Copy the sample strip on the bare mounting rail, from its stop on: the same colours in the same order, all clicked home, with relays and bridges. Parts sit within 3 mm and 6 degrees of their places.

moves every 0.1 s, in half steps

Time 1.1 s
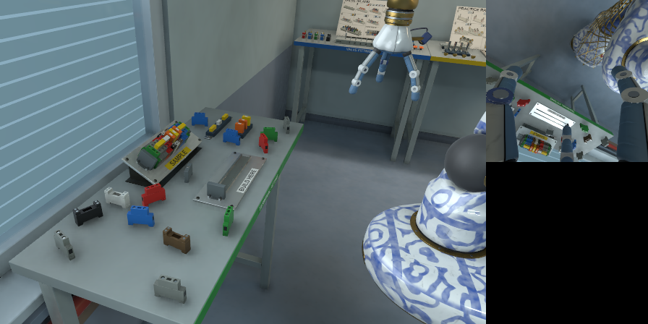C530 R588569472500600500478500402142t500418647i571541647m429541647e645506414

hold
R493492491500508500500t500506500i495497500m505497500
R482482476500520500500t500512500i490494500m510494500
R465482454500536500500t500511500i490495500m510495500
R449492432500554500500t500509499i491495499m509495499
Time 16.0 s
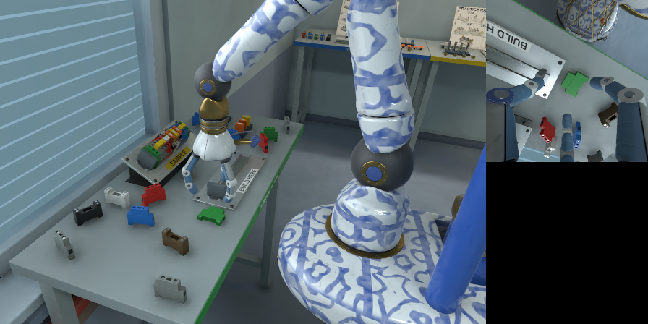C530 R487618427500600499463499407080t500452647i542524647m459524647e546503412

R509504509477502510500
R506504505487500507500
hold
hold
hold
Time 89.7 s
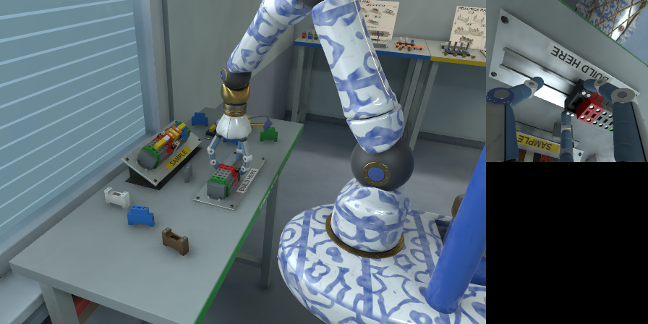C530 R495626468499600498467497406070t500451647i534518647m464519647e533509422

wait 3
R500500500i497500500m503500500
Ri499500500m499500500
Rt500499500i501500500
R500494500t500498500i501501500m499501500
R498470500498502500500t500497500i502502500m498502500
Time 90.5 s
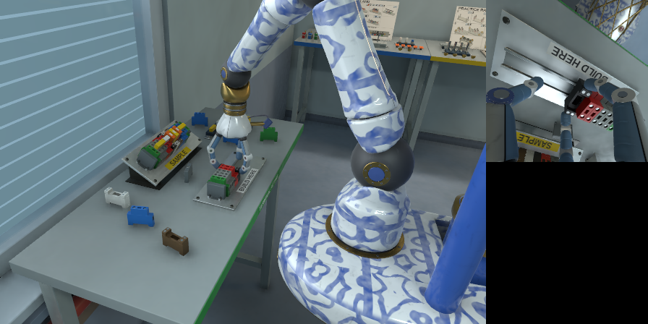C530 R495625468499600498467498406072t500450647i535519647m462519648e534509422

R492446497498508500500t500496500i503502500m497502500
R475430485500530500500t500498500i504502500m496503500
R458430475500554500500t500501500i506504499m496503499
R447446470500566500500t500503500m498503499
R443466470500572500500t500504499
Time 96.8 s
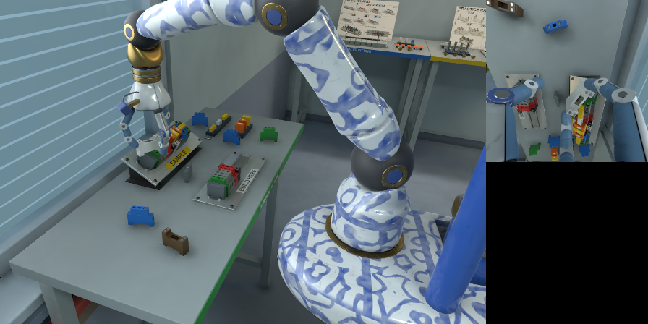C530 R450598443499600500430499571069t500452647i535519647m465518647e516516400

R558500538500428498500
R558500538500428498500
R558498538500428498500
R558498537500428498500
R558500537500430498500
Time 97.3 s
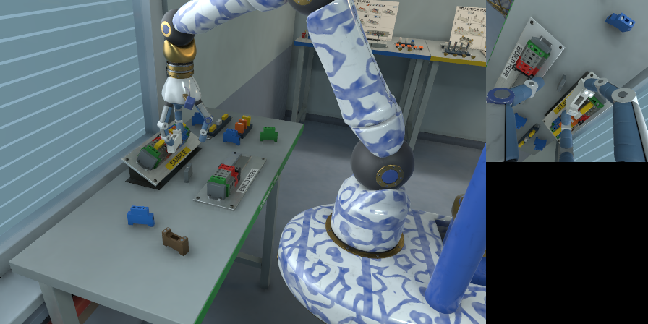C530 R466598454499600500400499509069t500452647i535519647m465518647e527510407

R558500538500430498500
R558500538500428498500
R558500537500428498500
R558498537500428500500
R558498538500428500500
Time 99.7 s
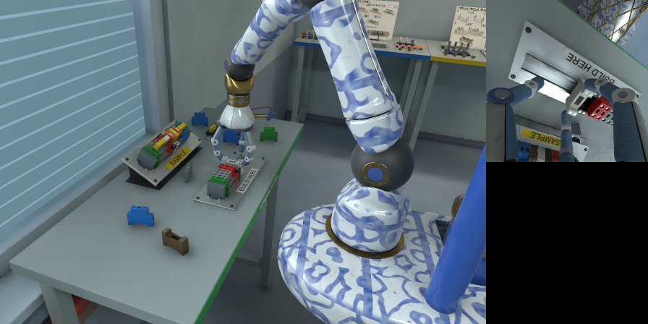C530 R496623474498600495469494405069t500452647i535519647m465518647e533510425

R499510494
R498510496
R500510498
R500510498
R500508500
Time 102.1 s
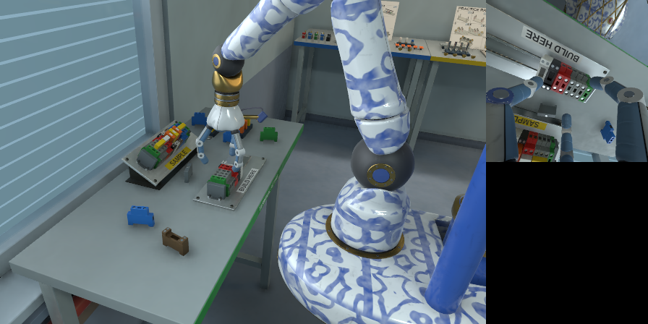C530 R489615452498600496461495408081t500451647i542524647m458523647e540505413

R465498400500510500500t500501500
R463500399500510500500
R462500401500510498500
R463500399500510498500
R465500400502510500500
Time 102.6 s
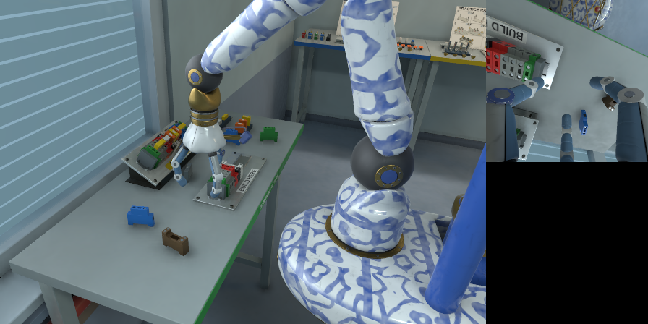C530 R479615424499600498452498412081t500452647i542524647m458524647e541503404

R464502402502510500500
R466506406500510498500
R470512422500508498500
R478516443
R489512471500502502500
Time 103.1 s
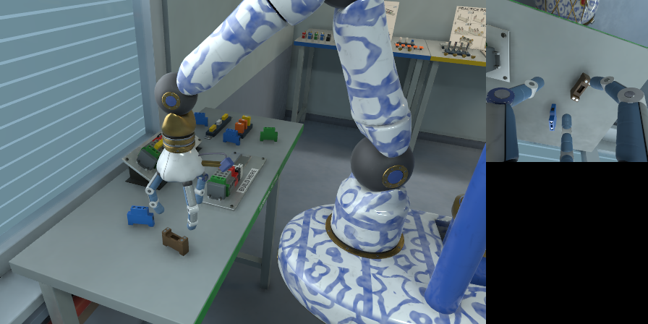C530 R472617401500600501446501416081t500452647i542524647m458524647e536505398

R497504492
hold
R502498500498500500500
hold
R500502500
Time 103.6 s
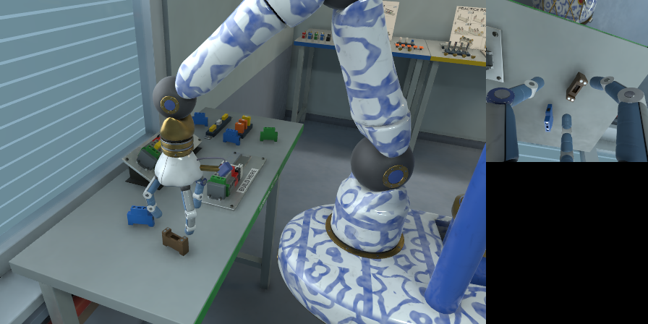C530 R471618400500600500445500416081t500452647i542524647m458524647e535506397

R502512500
R504522500
R504528500
R502532500
R500530500e479510490
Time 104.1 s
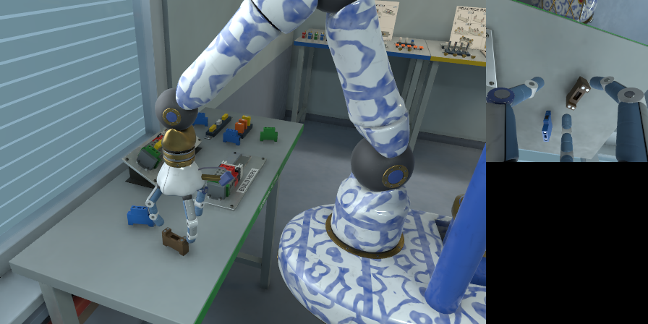C530 R472624400500600500445500416081t500452647i542524647m458524647e532507397

R500524500
R500512500500500500500
R502504502
hold
hold
Ri493496500m507497500
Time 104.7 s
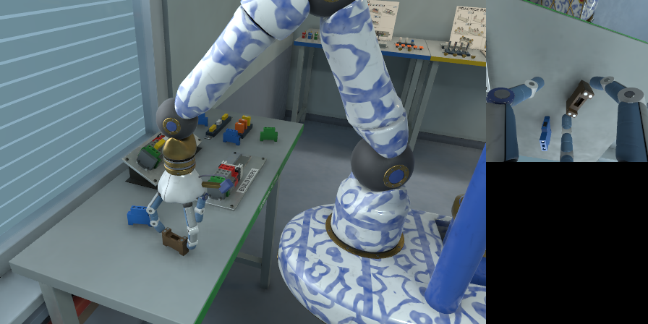C530 R472628400500600500445500416081t500452647i542524647m458524647e530508396

hold
Ri493497500m506497500
Ri494497500m506497500
Ri494497500m506497500
Ri494497500m506497500
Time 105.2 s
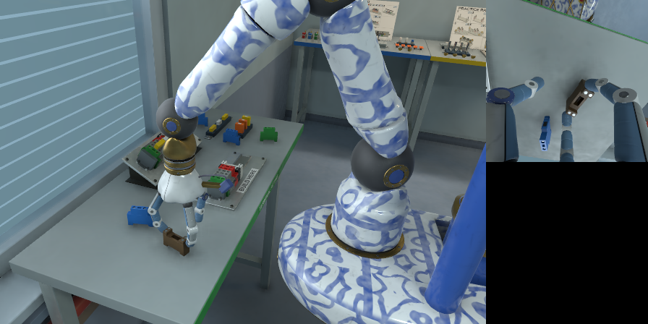C530 R472628400500600500445500416070t500452647i535519647m464520647e530508396

Rm506497500
Rm506498500
hold
Ri494500499
Rm506499499
hold
R500496500
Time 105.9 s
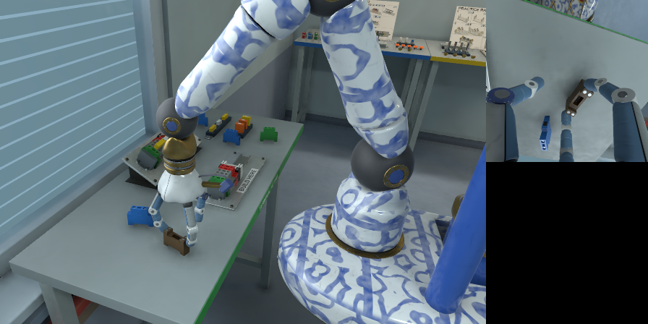C530 R472627400500600500445500416069t500452647i535519647m465519648e530508396

R500476500
R498448500
R500420500
R501404506
R511412531500496498500
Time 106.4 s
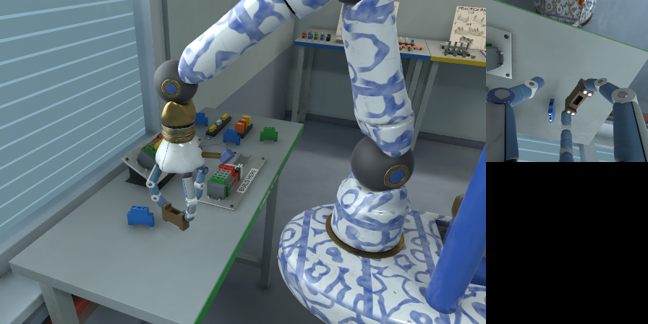C530 R472609401499600500446500416069t500452647i535519647m465519648e540504397

R520432560500494498500
R529462586498492500500
R536488598498492500500
R537500603500492498500
R537500603502490498500
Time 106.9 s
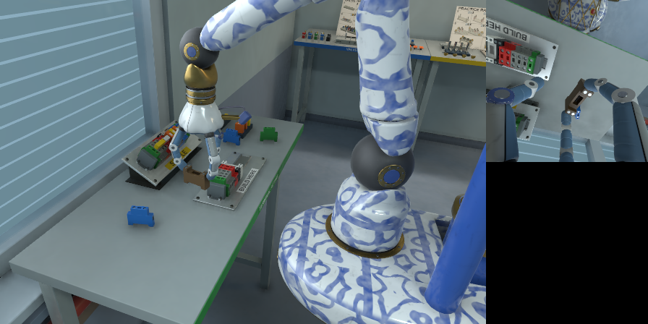C530 R481602426500600499453499412069t500452647i535519647m465519648e548501403

R537498603502490500500
R537500603500490500500
R535500604500492498500
R535500604502492498500
R537500603502490500500
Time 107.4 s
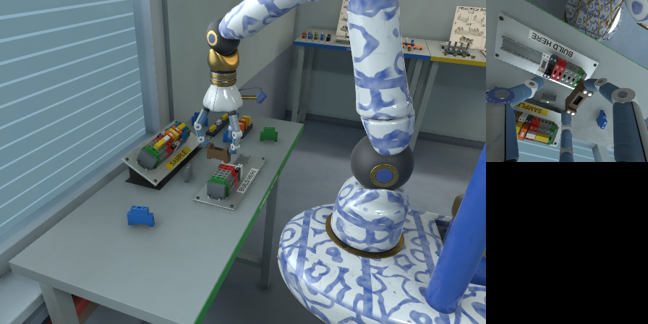C530 R490602455500600498461499408069t500452647i535519647m465519648e546502409

R537500603502490500500
R535506600502492500500
R534518594502492500500
R525552567e458522534
R512584534502498498500
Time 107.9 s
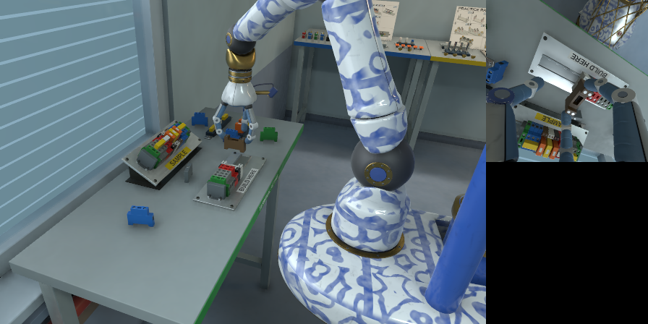C530 R498610478500600498468498405069t500452647i535519647m465519648e538507420

R505584511
R502566502
R500536498
hold
R500500498
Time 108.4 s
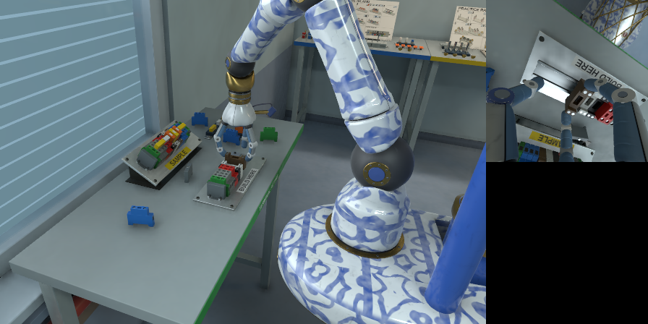C530 R498622479501600499468499405069t500452647i535519647m465519648e531511424

hold
R500500500500498502500
R498502496500496504500
R497506490498496504500
R497508490
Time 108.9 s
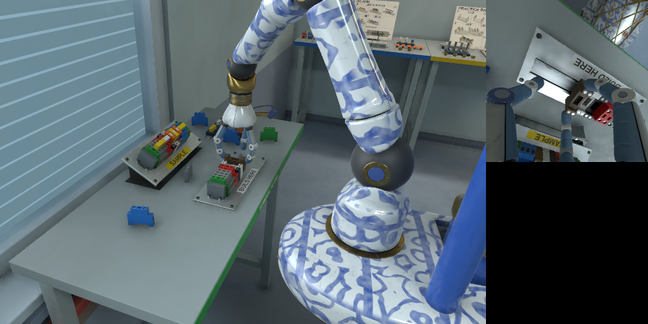C530 R498623478498600498470498405069t500452647i535519647m465519648e532511424

R497508494
R498510496
R500510498
R500510500
R500510500
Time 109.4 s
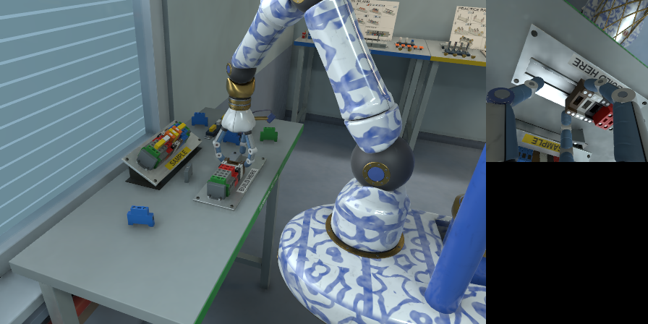C530 R498626477498600498470497405069t500452647i535519647m465518647e531511425

hold
hold
R500498500
R500492500
hold
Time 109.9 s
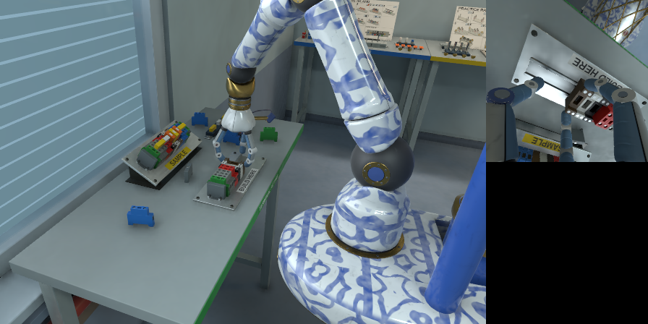C530 R497625477498600498470497405069t500452647i535519647m465519648e531511425

hold
R500496500
hold
Ri495500499m504499499
R500498500i498500500m501500500
R500500500i501500500m499500500
Rt500498500i501501500m499501500
R500496500t500497500i502501500m498501500
R498474496t500496500i502502500m498502500
R491454489500498500500i503502500m497502500
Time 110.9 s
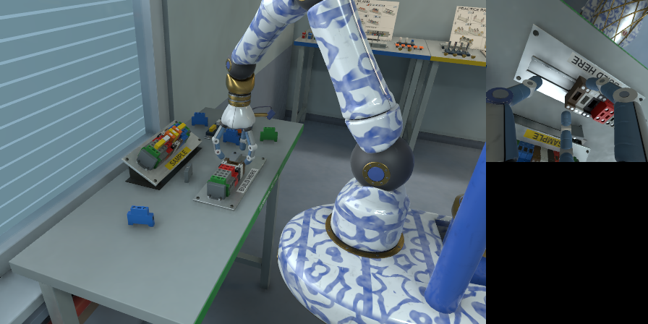C530 R497621477498600498470497405075t500448647i538520648m462520648e532510424

R468454464500494500500t500500499i505504500m494504500
R442464439500492500500t500502500i504503499m495504499
R430480426500492500500t500504500m497503499
R428494422500490500500m500502499
R426500422500490500500i500501500
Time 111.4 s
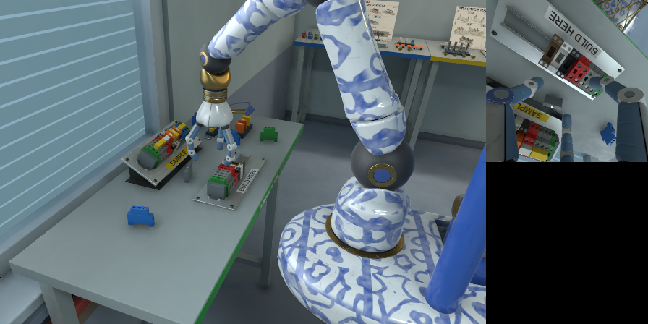C530 R481615458499600499478499402081t500451647i542523647m458524647e533508415

R426500422500490500500
R428500422500490500500e471510469
R428500420500490500500
R426500420500490500500
R426500422500490500500
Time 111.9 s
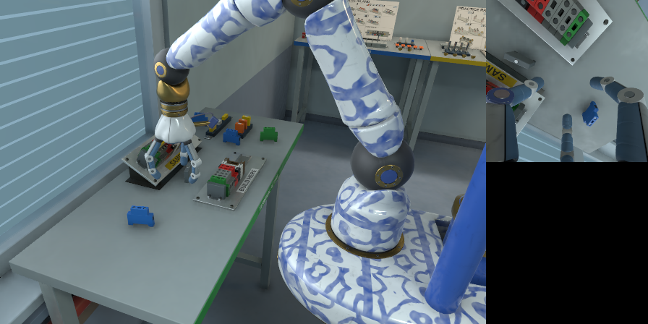C530 R461615436500600499487499401081t500452647i542524647m458524647e525511407

R426502422500490500500
R430504424502492502500
R444512440502494502500
R459518455500494502500
R478512478
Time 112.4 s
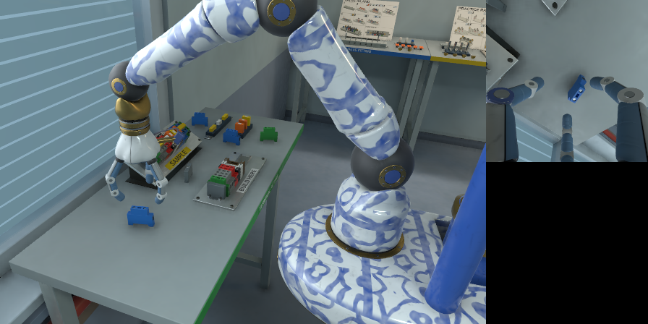C530 R446618419500600500494501400081t500452647i542524647m458524647e516517401

R495504493
hold
hold
R502510502
R504524502
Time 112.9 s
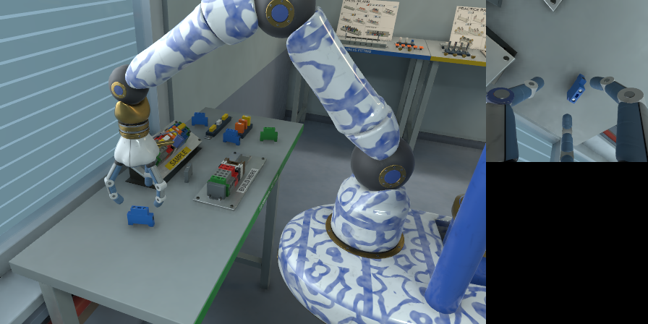C530 R446620419499600500494500400081t500452647i542524647m458524647e515517401

R502534500
R500536500
R502534502
R502526502500500500500
R500514500
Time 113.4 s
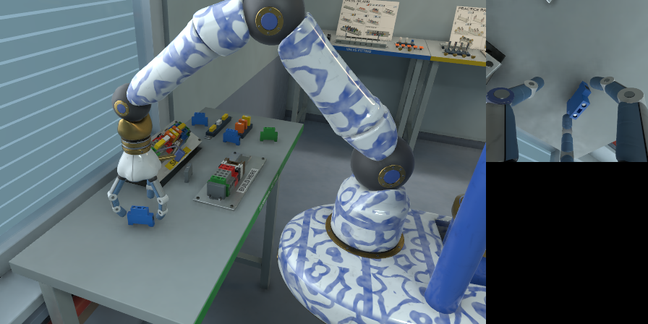C530 R446628419500600500494500400081t500452647i542524647m458524647e512520402

R500504500
R500500500
hold
Ri493496500m506496500
hold
Ri493496500m506496500
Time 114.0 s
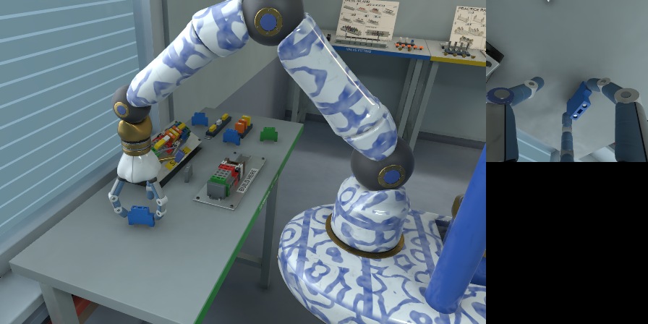C530 R446629419500600500494500400073t500452647i536521647m463521647e511521402

Ri494496500m506497500
Ri494497500m506497500
Ri494497500
hold
Ri494499499
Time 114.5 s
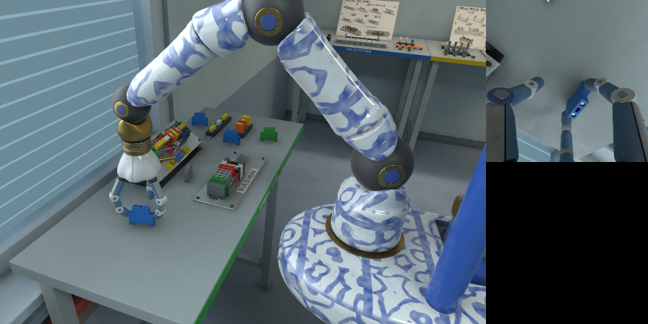C530 R446628419500600500494500400069t500452647i535518648m464519647e511520402

hold
hold
R500474500
R500446500e519482492
R502420502e529476491
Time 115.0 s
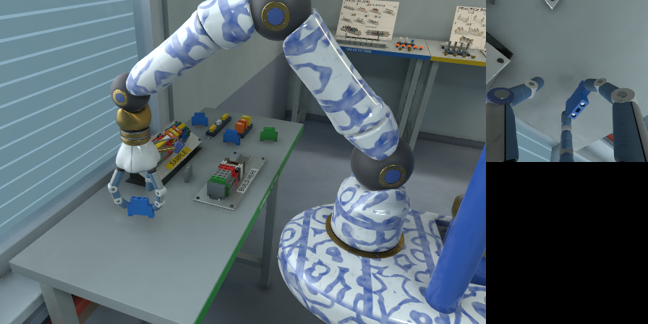C530 R446620419499600500494500400069t500452647i534518647m464519647e514518401

R504404504
R521412524498504498500
R541432549498506498500
R557464567500508500500
R568488578500510498500
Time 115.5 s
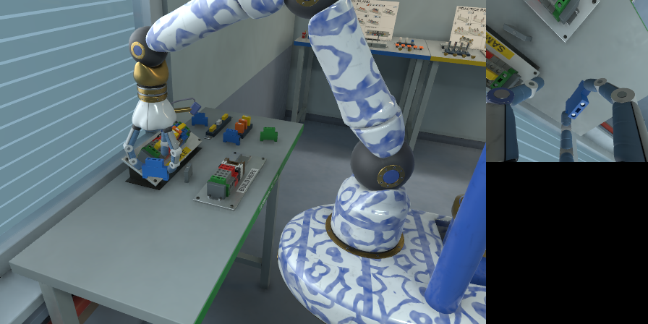C530 R456603431499600500489500401069t500452647i534518647m464519647e526510404

R572498582498510498500
R572500582500510498500
R574498582500510498500
R572498580500510500500
R572500582500510500500
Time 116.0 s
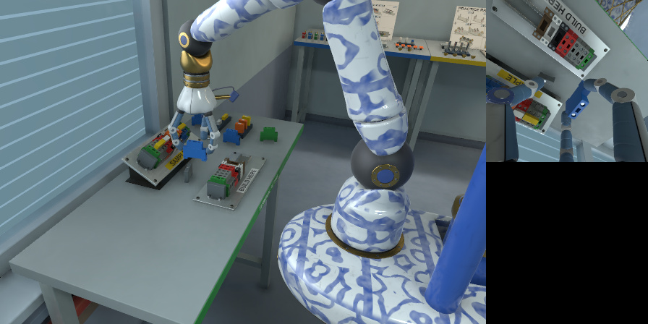C530 R476603454499600499479499402069t500452647i534518647m464519647e535506411

R572500582500510498500
R570500580500510498500
R570500580500510498500e504502519
R570506580500510498500
R566518574502510498500
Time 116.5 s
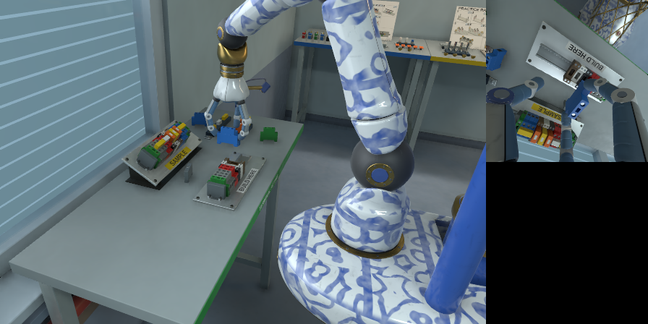C530 R495604477500600498470499405069t500452647i534518647m464519647e537507417

R547552551
R525582527502502500500
R509584511
R504566502
R500534496
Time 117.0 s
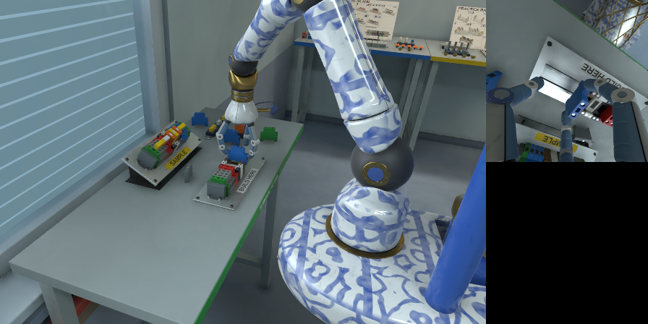C530 R500623483500600499468499405069t500452647i534518647m464519647e531512426

R500510498
hold
hold
R497502494504500498500
R493504487506498499500
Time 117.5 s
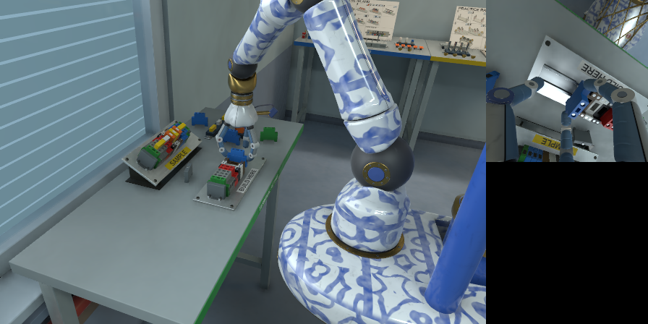C530 R499624482500600501469501405069t500452647i534518647m464519647e530512425

R495506489
R499510492502500500500
R498510496
R498510498
R500510500
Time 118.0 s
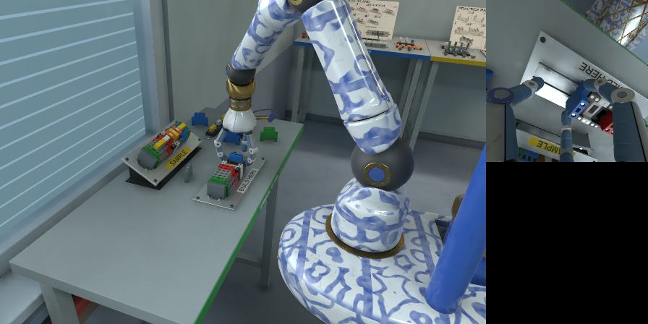C530 R499626480500600503469503405069t500452647i534518647m464519647e530512425

R500510500
hold
R500504500
R500498500
R500490500
